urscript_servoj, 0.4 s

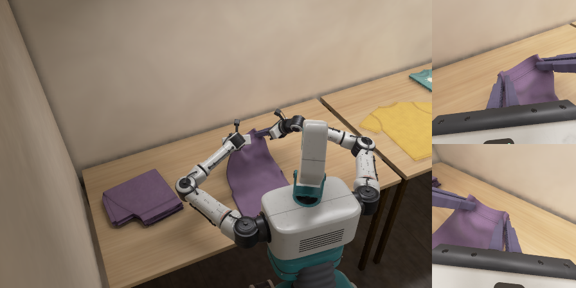R joints 87 32 -77 88 69 -51 26, 668 -32 930, 63 49 -60, 59 -81 -5, 7. L joints 91 34 -79 98 55 -69 57, 651 91 932, 73 -20 -65, -21 -98 6, 7. Torso joints 207. Base. Camera -835 524 2278, 73 -16 -66, -27 -96 -6
servoj([1.5257, 0.5614, -1.3363, 1.5407, 1.2091, -0.8983, 0.4489]) # right
rq_move(241) # right
servoj([1.5911, 0.5932, -1.3756, 1.7112, 0.9580, -1.2106, 0.9930]) # left
rq_move(241) # left
set_torso([0.207])
set_base([0.000, 0.000, 0.0000])

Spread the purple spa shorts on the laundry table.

servoj([1.5442, 0.6655, -1.3040, 1.7628, 1.1263, -0.9425, 0.5850]) # right
rq_move(244) # right
servoj([1.6379, 0.6207, -1.3464, 1.8848, 0.9294, -1.3236, 1.0874]) # left
rq_move(245) # left
set_base([0.000, 0.000, -0.0002])
